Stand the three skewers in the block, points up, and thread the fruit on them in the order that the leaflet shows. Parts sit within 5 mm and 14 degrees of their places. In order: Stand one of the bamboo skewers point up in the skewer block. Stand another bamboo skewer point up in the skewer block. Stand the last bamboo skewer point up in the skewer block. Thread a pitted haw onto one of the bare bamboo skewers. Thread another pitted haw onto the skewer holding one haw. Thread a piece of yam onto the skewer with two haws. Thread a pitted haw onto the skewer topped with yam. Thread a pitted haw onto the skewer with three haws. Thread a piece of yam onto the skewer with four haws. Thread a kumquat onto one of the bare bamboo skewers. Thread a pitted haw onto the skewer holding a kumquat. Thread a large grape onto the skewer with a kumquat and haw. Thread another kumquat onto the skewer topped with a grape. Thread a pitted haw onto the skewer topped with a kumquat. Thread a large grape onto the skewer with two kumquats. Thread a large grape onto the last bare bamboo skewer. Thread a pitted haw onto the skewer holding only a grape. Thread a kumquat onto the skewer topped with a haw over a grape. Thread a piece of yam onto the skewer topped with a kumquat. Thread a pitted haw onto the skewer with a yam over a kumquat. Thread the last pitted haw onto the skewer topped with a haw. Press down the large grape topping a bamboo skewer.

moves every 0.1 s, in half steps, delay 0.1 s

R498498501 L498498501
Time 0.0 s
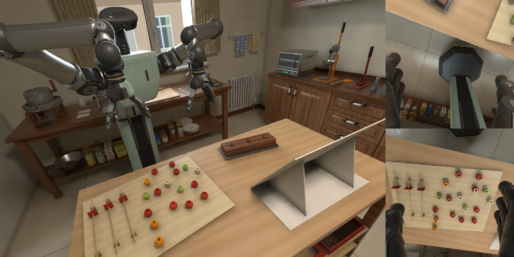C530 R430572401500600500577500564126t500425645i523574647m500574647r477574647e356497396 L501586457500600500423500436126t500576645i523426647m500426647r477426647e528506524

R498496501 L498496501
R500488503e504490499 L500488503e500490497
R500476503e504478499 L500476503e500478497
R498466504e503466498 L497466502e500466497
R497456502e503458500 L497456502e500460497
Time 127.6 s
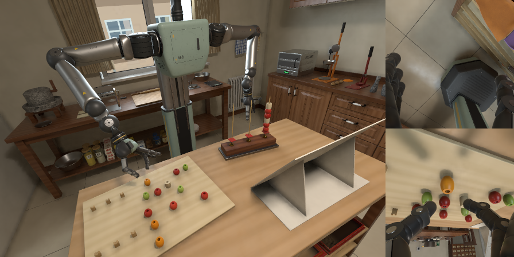C530 R430628390544584468558500581037t500472645i523598633m500527647r477601630e355519452 L594656552510599487454493411126t500576645i523426647m500426647r477426647e605521601

hold
R500498503
R501500502
R508506497
R516516491
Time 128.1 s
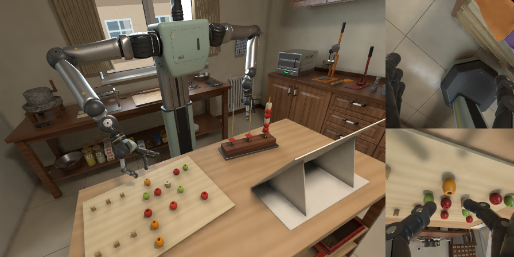C530 R430629390544584468558500581037t500472645i523598633m500527647r477601630e356519451 L594656552510599487454493411126t500576645i523426647m500426647r477426647e605521601

R520536487
R518554487t500502500m500498500
R510552493t500506500m500494500
R503534500
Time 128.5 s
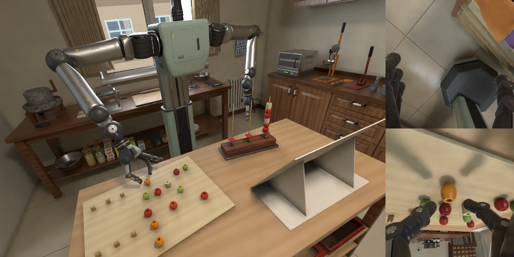C530 R434638387544584468558500581036t500473645i523598633m500526647r477601630e362521440 L594656552510599487454493411126t500576645i523426647m500426647r477426647e605521601

R498516504t500506500m500494500
Rt500506500m500494500
R500498503t500504499i500504496m500495498r500501499
Rt500505498i500501499m500492497r500498502
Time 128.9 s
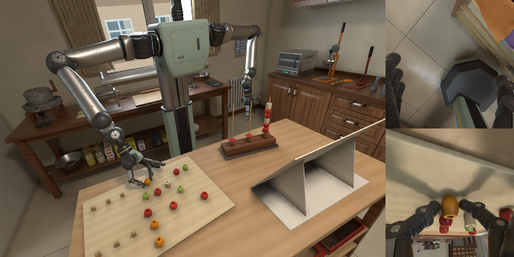C530 R434641387544584468558500581022t500479645i523598633m500519647r477601631e363522438 L594656552510599487454493411126t500576645i523426647m500426647r477426647e605521601

Rt500505498i500499501m500492497r500496504
Ri500498501m500493498r500495504
Ri500498501r500495504
R498496501r500496503
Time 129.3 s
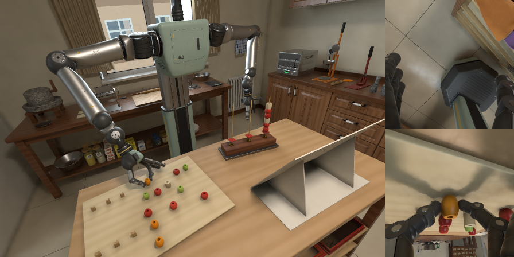C530 R435641387544584468558500581021t500480645i523595636m500518646r477596635e363522438 L594656552510599487454493411126t500576645i523426647m500426647r477426647e605521601

R503486500i500495504r500496503
R510474500i500493504
R528454494i500495503r500498502
R547436489i500499500
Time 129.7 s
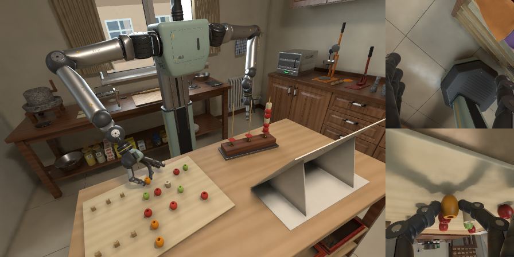C530 R437636386544584468558500581021t500480645i523588640m500518646r477593637e362521440 L594656552510599487454493411126t500576645i523426647m500426647r477426647e605521601

R561426491i500498501
R572424493r500501499
R579424495
R582426496
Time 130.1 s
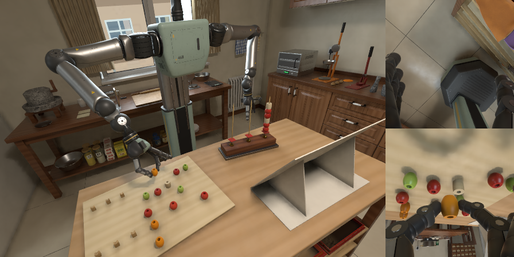C530 R453620385544584468558500581021t500480645i523587640m500518646r477590639e363520438 L594656552510599487454493411126t500576645i523426647m500426647r477426647e605521601

R582428498
R585430503
R584434509e544498452
R587434512e549500448
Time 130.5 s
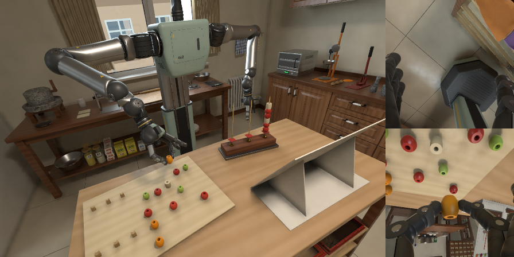C530 R469606384544584468558500581021t500480645i523587641m500518646r477590639e371519428 L594656552510599487454493411126t500576645i523426647m500426647r477426647e605521601

R586438518e560494444
R586438520
R585438523
R585440529
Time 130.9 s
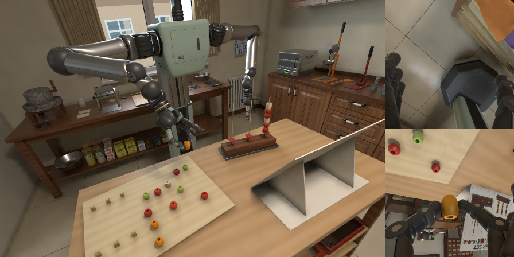C530 R487593388544584468558500581021t500480645i523587641m500518646r477590639e385517417 L594656552510599487454493411126t500576645i523426647m500426647r477426647e605521601

R587444535
R587446539
R585450543e606462457
R585454549e607450466
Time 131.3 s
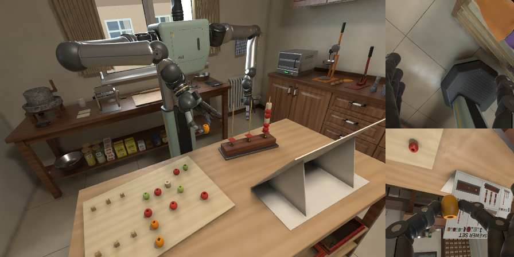C530 R507581395544584468558500581021t500480645i523587641m500518646r477590639e405511406 L594656552510599487454493411126t500576645i523426647m500426647r477426647e605521601

R581458551e612452475
R581460557
R580464562
R581468567e619446505
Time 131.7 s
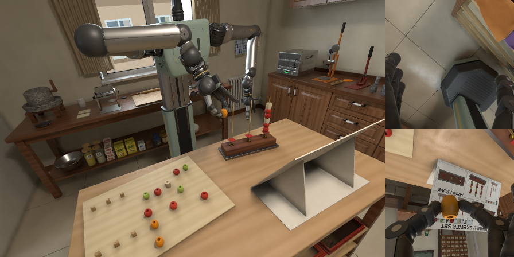C530 R525573407544584468558500581021t500480645i523587641m500518646r477590639e429501403 L595656552510599487454493411126t500576645i523426647m500426647r477426647e605521601

R578474569e617430519
R574480574e615438529
R572490578e612444538
R568498576e607458542
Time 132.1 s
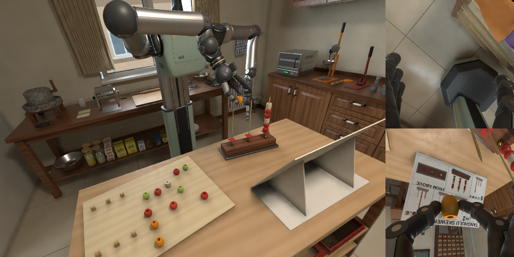C530 R544568424544584468558501581021t500480645i523587641m500518646r477590639e454488408 L595657552510599487454493411126t500576645i523426647m500426647r477426647e605521601

R563502573e600478542
R552506566
R537506549
R522504529e538490524
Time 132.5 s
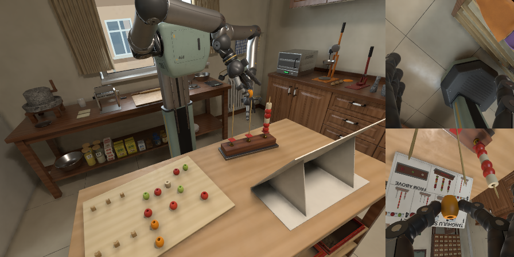C530 R556569438544584468558500581021t500480645i523587641m500518646r477590639e472485417 L595657552510599487454493411126t500576645i523426647m500426647r477426647e605521601

R507502512e519488515
hold
hold
hold
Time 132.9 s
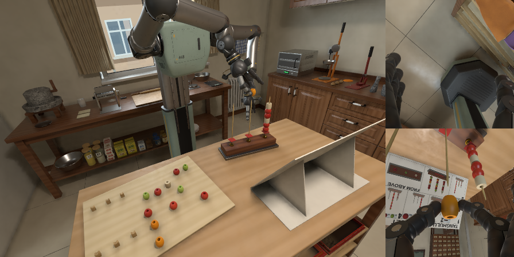C530 R558570440544584468558500581021t500480645i523587641m500518646r477590639e474483418 L594656552510599487454493411126t500576645i523426647m500426647r477426647e605521601

R496510501
R494520502
R496528501
R496530498
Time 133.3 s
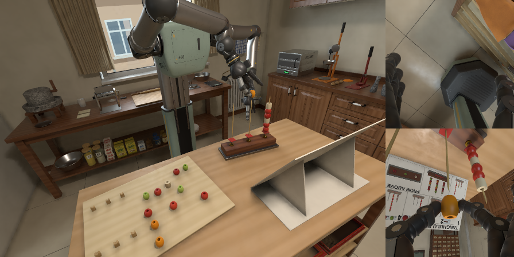C530 R558573440544584468558500581021t500480645i523587641m500518646r477590639e475485418 L595656552510599487454493411126t500576645i523426647m500426647r477426647e605521601

R496536501
R497542502
R497564502
R497582502e520550497
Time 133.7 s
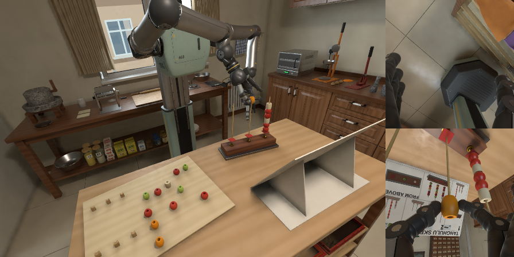C530 R558582440544584468558500581021t500480645i523587641m500518646r477590639e478493417 L594656552510599487454493411126t500576645i523426647m500426647r477426647e605521601

R497594502e522556499
R496596501e522566499
R494594502e520566500
R494592502
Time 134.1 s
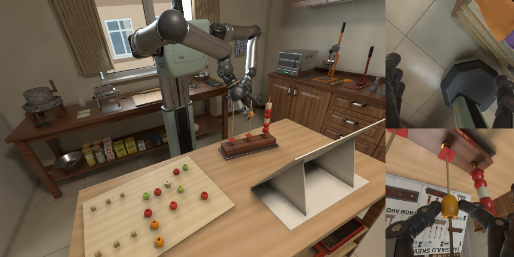C530 R558605440544584468558501581021t500480645i523587641m500518646r477590639e482506416 L595656552510599487454493411126t500576645i523426647m500426647r477426647e605521601

R496582501
R495568504t500504499m500495499r500503498
R497546502t500501500m500498500r500501499
R496530501t500499500m500501500r500500501
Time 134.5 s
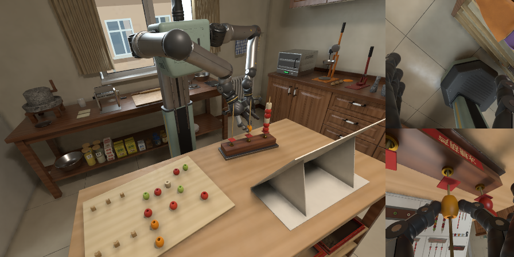C530 R558620440544584468558501581021t500480645i523587641m500519647r477591639e484517417 L595656552510599487454493411126t500576645i523426647m500426647r477426647e605521601

hold
R497502500t500499500
Rt500499500m500501500e506494501
Rt500497500m500503500r500501499
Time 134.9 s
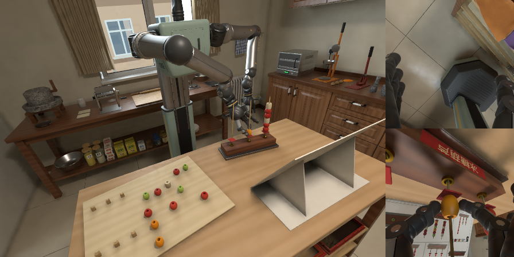C530 R558622440544584468558500581024t500478645i523587641m500520647r477588640e484518417 L595656552510599487454493411126t500576645i523426647m500426647r477426647e605521602

Rt500493500i500505497m500507500r500506496
R495496504i500510493r500506496
R491494512i500512492r500511492
R485492524i500510493r500507495
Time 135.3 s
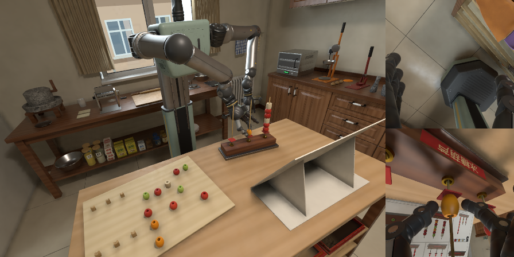C530 R557622441544584468558500581035t500473645i523593637m500526647r477592638e484517417 L595656552510599487454493411126t500576645i523426647m500426647r477426647e605521602

R470488543i500507495
R454486555t500498500i500504497m500501500r500505496
R439490546m500502500r500505495e508498504
R427498523500498500500r500505496e487496492
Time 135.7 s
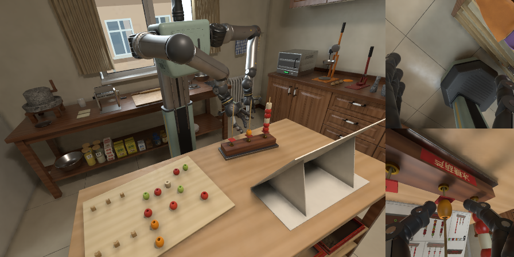C530 R548620451544584468558500582039t500471645i523602630m500528647r477600632e486517418 L595656552510599487454493411126t500576645i523426647m500426647r477426647e605521601

R416508488500494500500i500501499m500501500r500503497e450496467
R408516465500490500500r500504496e417496447
R405516451500488500500e377508438
R408518445500486500500e344516437
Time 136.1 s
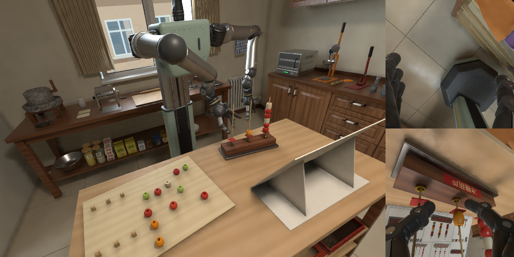C530 R532622447546584471553500585041t500470645i523602629m500529647r477600632e469517408 L595657552510599487454493411126t500576645i523426647m500426647r477426647e605521601

R411518442500486500500
R415514441500486500500e336500469
R417510440500484500500e310520491
R417510437502484499500e296532512
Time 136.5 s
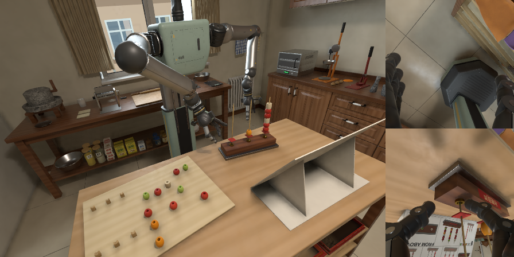C530 R512626432548584476544501590041t500470645i523603629m500529647r477600632e431520401 L595656552510599487454493411126t500576645i523426647m500426647r477426647e605521601

R415512434500484497500e309532537
R417510430499484498500e331528553
R417510430500486500500e358520560
R414510430500486500500e380510563
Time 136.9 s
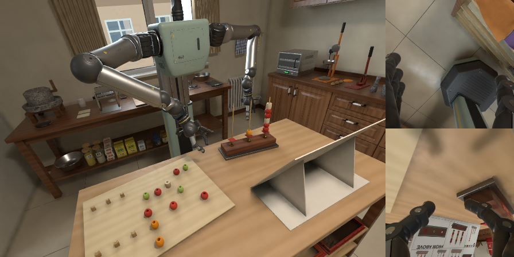C530 R496628419551584481535500594041t500470645i523603629m500529647r477600632e395526411 L594656552510599487454493411126t500576645i523426647m500426647r477426647e605521601

R416506428499486498500e403500561
R420504430500486500500e429492549
R417504430498486501500
R417502430498486501500
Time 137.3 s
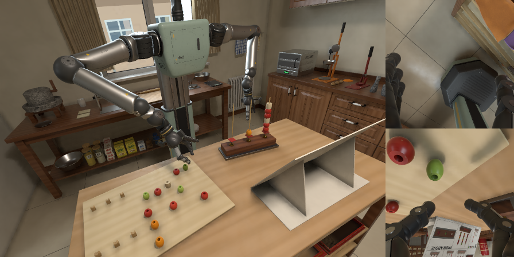C530 R476630402553584487523500597041t500470645i523603629m500529647r477600632e378524423 L594656552510599487454493411126t500576645i523426647m500426647r477426647e605521601

R420500430500486500500
R422498431500486500500
R421498432500488500500
R421496432500490500500
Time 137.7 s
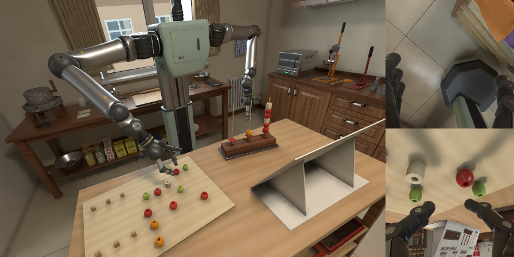C530 R459630387554584493513500599041t500470645i523603629m500529647r477600632e372522428 L594656552510599487454493411126t500576645i523426647m500426647r477426647e605521601

R424496437
R433496445500498500500
R450496460
R468496474
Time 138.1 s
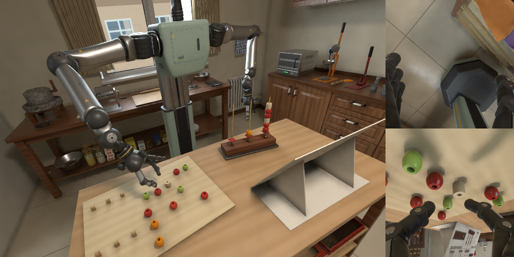C530 R446629375555584494510500599041t500470645i523603629m500529647r477600632e371522429 L594656552510599487454493411126t500576645i523426647m500426647r477426647e605521601

R484498489
hold
hold
hold
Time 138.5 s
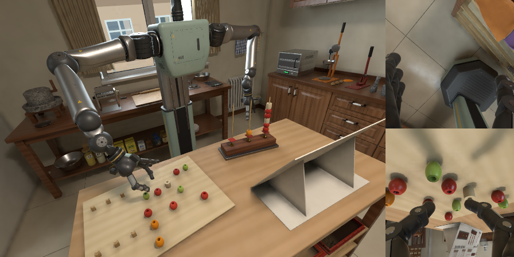C530 R443629373554584494510500599041t500470645i523603629m500529647r477600632e371522429 L594656552510599487454493411126t500576645i523426647m500426647r477426647e605521601

hold
hold
R501498502
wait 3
R510506500
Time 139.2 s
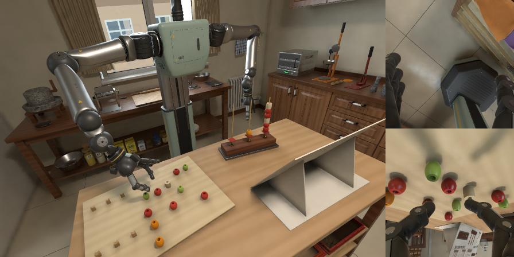C530 R443629373554584494510500599041t500470645i523603629m500529647r477600632e371522429 L594656552510599487454493411126t500576645i523426647m500426647r477426647e605521601

R520518500
R526538501e529506473
R523552500t500502500m500498500r500503497
R513548500t500505500m500495500
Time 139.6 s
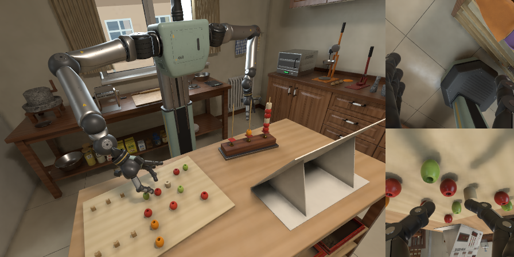C530 R447635373554584495510500600041t500470645i523603629m500529647r477600632e377524423 L594656552510599487454493411126t500576645i523426647m500426647r477426647e605521601

R502534503
R500514503t500505500m500495500
Rt500505500m500495500
R498498501t500505500m500495500
